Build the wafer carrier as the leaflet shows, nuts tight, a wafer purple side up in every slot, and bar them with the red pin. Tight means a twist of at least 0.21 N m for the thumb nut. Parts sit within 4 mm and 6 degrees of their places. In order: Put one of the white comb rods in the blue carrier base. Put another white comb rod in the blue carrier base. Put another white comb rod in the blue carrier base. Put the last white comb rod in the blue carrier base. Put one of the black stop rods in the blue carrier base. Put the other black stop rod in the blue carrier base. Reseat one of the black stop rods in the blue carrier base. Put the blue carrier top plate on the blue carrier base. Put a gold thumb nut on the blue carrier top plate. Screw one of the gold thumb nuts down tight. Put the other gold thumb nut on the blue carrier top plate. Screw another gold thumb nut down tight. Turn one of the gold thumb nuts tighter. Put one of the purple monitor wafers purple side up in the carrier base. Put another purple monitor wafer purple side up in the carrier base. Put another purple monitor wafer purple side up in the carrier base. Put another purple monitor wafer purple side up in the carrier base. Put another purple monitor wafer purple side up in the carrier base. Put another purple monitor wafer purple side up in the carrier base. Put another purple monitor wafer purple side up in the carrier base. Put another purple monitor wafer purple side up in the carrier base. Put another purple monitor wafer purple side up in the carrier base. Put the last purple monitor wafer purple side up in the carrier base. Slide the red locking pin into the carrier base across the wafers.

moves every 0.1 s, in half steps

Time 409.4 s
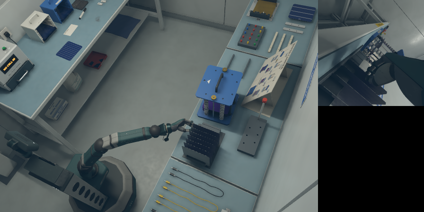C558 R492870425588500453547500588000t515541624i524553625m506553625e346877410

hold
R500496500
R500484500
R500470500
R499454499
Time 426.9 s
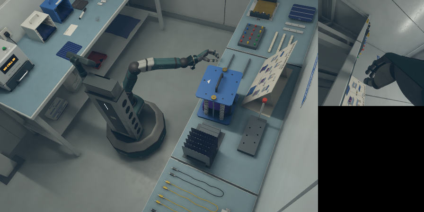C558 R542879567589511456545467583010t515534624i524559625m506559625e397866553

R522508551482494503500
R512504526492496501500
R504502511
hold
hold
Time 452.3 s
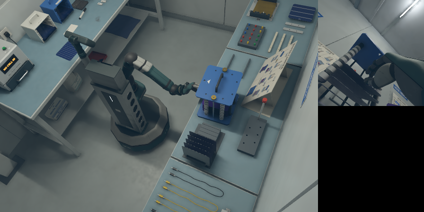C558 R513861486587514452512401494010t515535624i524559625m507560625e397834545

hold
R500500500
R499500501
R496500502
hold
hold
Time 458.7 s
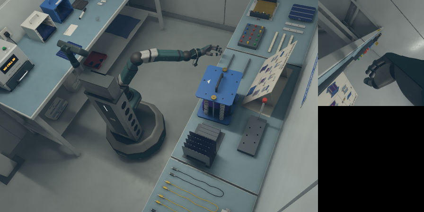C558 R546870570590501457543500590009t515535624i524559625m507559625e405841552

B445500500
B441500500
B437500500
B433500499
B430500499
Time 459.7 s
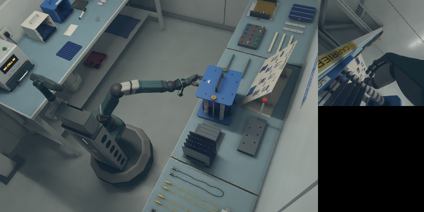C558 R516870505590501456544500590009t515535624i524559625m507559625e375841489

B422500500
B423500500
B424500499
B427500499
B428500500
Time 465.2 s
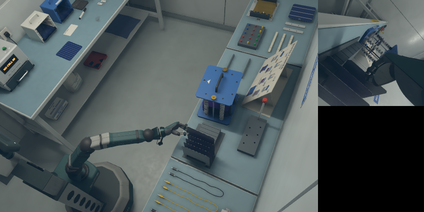C558 R482859416589500455545500589000t515542623i524552625m507552624e337845398

R416482535500492500500
R400490540500490500500
R392492541500490500500
R392494541500490500500
R400494540501490501500
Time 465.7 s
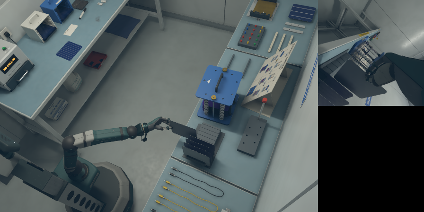C558 R456856427593499463537500593000t515542623i524552625m507552624e316833397

R409494534501490501500
R427496516507494501500
R442494494517498499500
R445492459535504496500
R440490429549508493500
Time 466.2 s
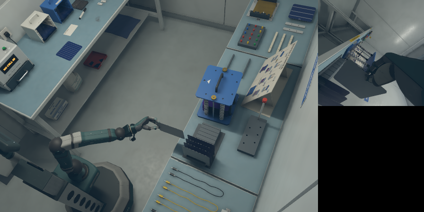C558 R438855425594504465535483592000t515542623i524552625m507552624e300828393

R439490409556510491500
R443492401557510489500
R446496396557510487500
R449498391554510484500
R452498388551510481500
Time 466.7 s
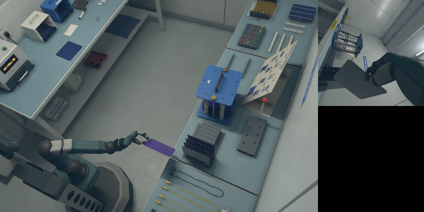C558 R423853400592511462537437569000t515542623i524552625m507552624e285827389

R453500387550510480500
R455502385548510479500
R456502384547510477500
R456504384544508475500
R455504382541508472500
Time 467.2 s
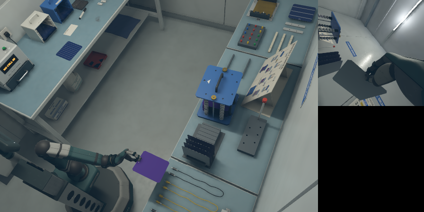C558 R411854373591509460524409534000t515542623i524552625m507552624e280827390

R456504381539508471500
R456504381538506469500
R458506385533504468500
R458504393527504470500
R468504416520504478500
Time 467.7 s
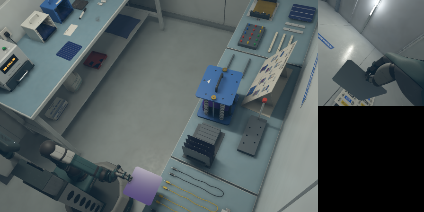C558 R400854347591497459499400506000t515542623i524552625m507552624e287827389

R479502442512504487500
R489500467
hold
hold
hold
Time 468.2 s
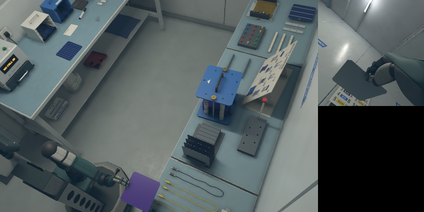C558 R398854342590495458495400503000t515542623i524552625m507552624e290827388

hold
hold
B501500500
B506500500
B513500500
B520500500
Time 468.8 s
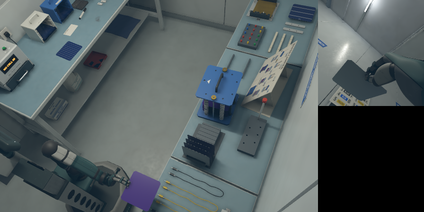C558 R399854343590495457495400503000t515542623i524552625m507552624e291827390

B527500500
B534500501
B540500501
B546500501
B551500501
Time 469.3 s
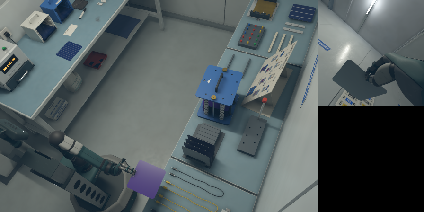C558 R407854360590495458495400503000t515542623i524552625m507552624e299827406

B557500501
B561500501
B565500500
B569500501
B572500501
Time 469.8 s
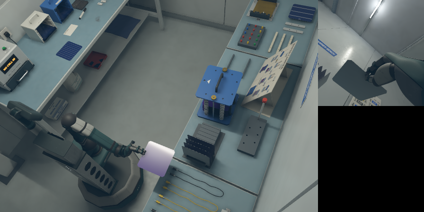C558 R420854389590495458495400503000t515542623i524552625m507552624e312827435

B574500501
B575500501
B576500501
B577500501
B577500501
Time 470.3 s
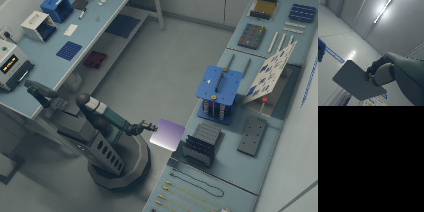C558 R437854425591495458495400503000t515542623i524552625m507552624e329827471

B575500501
B573500501
B571500501
B568500501
B565500501
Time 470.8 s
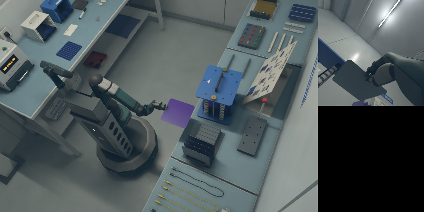C558 R453854460591495458495400503000t515542623i524552625m507552624e345827505

B560500500
B556500500
B551500501
B545500501
B539500501
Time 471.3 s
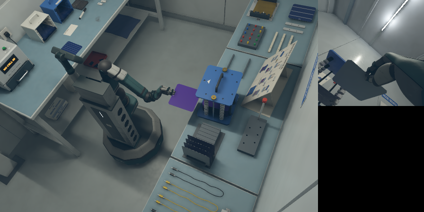C558 R465854485591495459495400503000t515542623i524552625m507552624e356827530

B532500500
B526500500
B519500500
B512500500
hold
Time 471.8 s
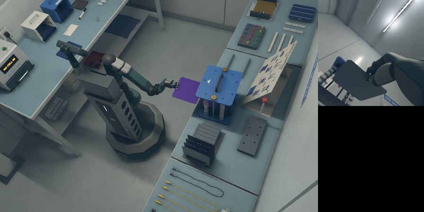C558 R470854497591495459495400503000t515542623i524552625m507552624e361827542

hold
hold
hold
R506502502
R513502503500498500500
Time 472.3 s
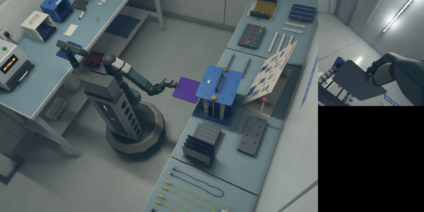C558 R471854497591495459495400503000t515542623i524552625m507552624e362827542

R523506507501494499500
R532508509501492499500
R540508506501494499500
R540504500501496499500
R531502495
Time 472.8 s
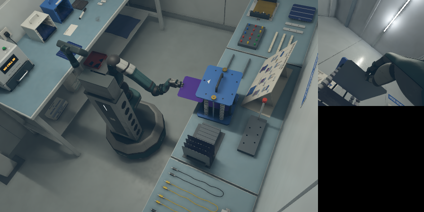C558 R479856498593494463494400501000t515542623i524552625m507552624e370828539

R520500496
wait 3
R500500500
hold
R500500500500500500500
hold
hold
R506500500
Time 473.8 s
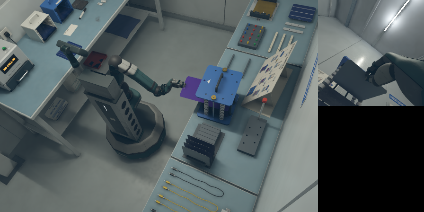C558 R481856497593494463494400501000t515542623i524552625m507552624e372828538

R513502498
R517502496t503518492m498490495
R518502495
R521502492
R525504490501500501500
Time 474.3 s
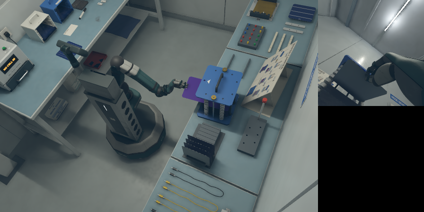C558 R486856496593494463494400501000t515542623i524552625m505552624e376829536

R531508490502500504500
R535510488503500508500
R542512486502502513500
R544508486502502513500
R546506487502500513500
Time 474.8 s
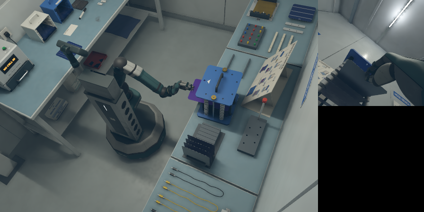C558 R495859493593502463502400500000t515542623i524552625m505552624e381831534

R547504489504500511500
R542502489504500511500
R536502486505500510500
R526500488503500508500
R521500492t502519492m501492496
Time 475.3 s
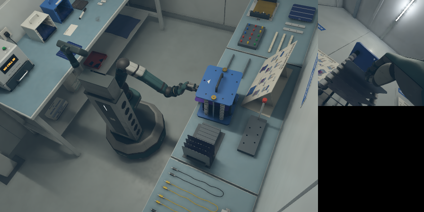C558 R505860489592511463510401497000t515541624i524552625m505552624e385832533

R514500493502500504500
R510500495
hold
hold
hold
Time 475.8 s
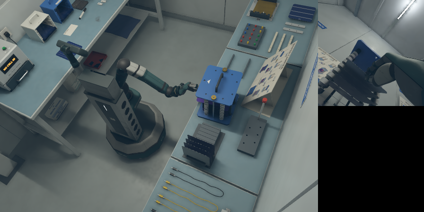C558 R507860488592513463512401496000t516541624i524552625m507552624e386832532

R506500500501500501500
R511500499503498503500
R514500499
R514498499
R514498499
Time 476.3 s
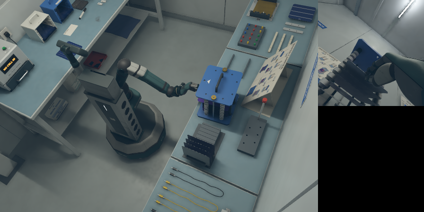C558 R510860488592514464513401495000t516541624i524552625m507552624e387833532

R513500498
R511500496
R508500497
R506502500
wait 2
Rt501510496i499495498m499496498
R501500501t500499500i500499500m500499500
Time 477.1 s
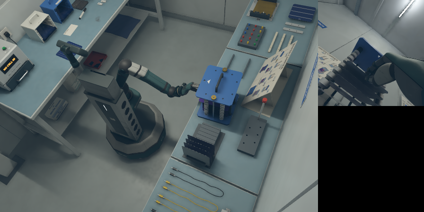C558 R512859487592514464513401495000t516541624i524552625m507552624e389833531

Rt500498500i500502500m500502500
Rt500496500i500504500m500504500
Rt500496500i500505500m500504500
R499498501t500498500m500503500
R490498505
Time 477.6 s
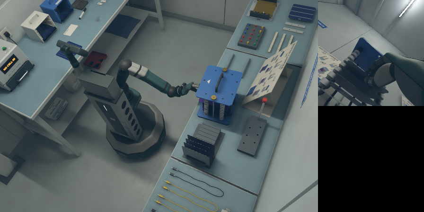C558 R512860487592514464513401495005t515537624i524557625m507556624e388833532

R483498507t500499500i500502500m500502500
R479494508
R483488507m500502501
R489484501t500499501
R497486495500502500500
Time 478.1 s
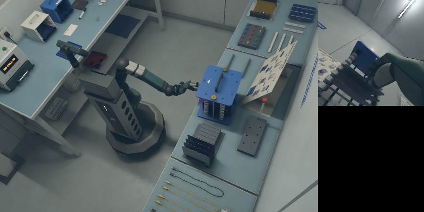C558 R508857489592514464513401495009t515535624i524559625m507559625e384832533

R508492491t500499500
R516496491
R519500490
R518500492
R514500493
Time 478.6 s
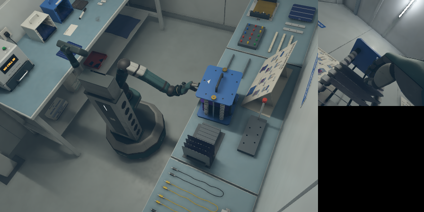C558 R511856486592514463513401495010t515534624i524559625m507559625e387833532

R512500495
R508500497
R505500497
hold
hold
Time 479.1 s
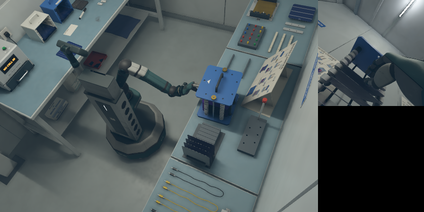C558 R513856485592514463513401495010t515534624i524559625m507559625e388833531

R497500503
R495500503
hold
hold
hold
R496500502
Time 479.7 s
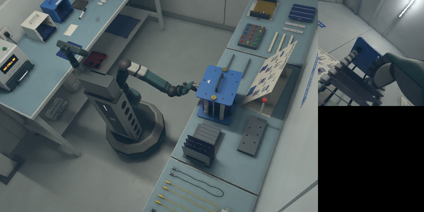C558 R513856486592514463513401495010t515534624i524559625m507559625e388833531

R492500503
R492498503
R493498502
hold
hold
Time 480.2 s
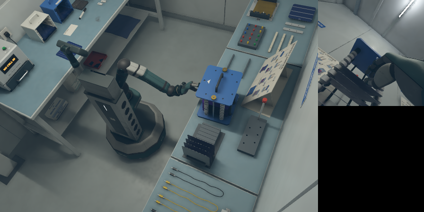C558 R511856486592514463513401495010t515534624i524559625m507559625e386833532

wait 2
R503500500
R506500500
R508500497
R508500497
R508500497
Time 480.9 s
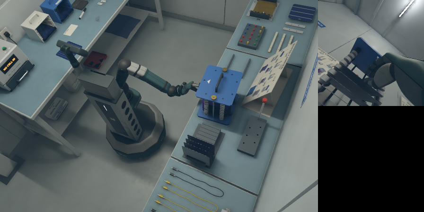C558 R512856486592514463513401495010t515534624i524559625m507559625e388833532

R507500498
hold
hold
hold
hold
R488500505
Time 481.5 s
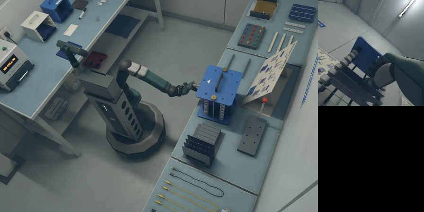C558 R513856486592514463513401495010t515534624i524559625m507559625e388833531

R474500512499500501500
R464498519
R469502529495500503500
R492506549485500511500
R518510570474502520500
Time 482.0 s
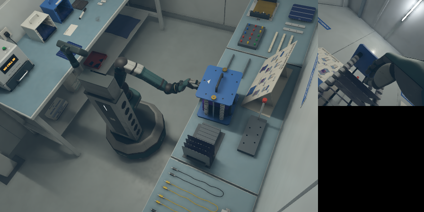C558 R508857494591516462519402502010t515534624i524559625m507559625e382831535

R537514588465500528500
R544514601459500528500
R549514608455498527500
R551516609452496527500
R549518610452496527500
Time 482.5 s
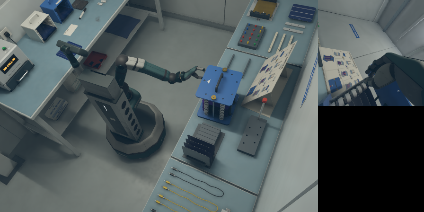C558 R520861518586522454541417538010t515534624i524559625m507559625e383831539

R548518609450494523500
R551518609449492522500
R549518610447492520500
R549518610446490519500
R548518609446490516500
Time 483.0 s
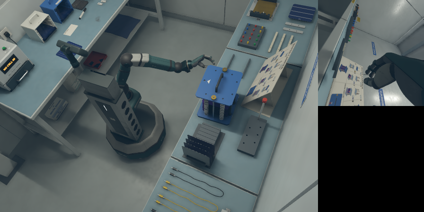C558 R533865545586516451550452572010t515534624i524559625m507559625e390833544

R548520609446488513500
R546520608444488512500
R546520605445488510500
R541518595451488507500
R533514575466490505500
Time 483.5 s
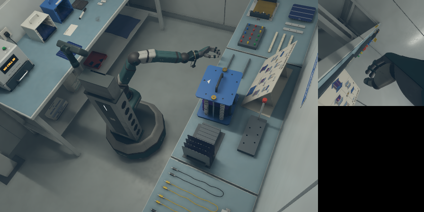C558 R544870569589502455545495589010t515534624i524559625m507559625e401839551

R521508548479494503500
R510504525
R502502513497498500500
hold
hold
hold
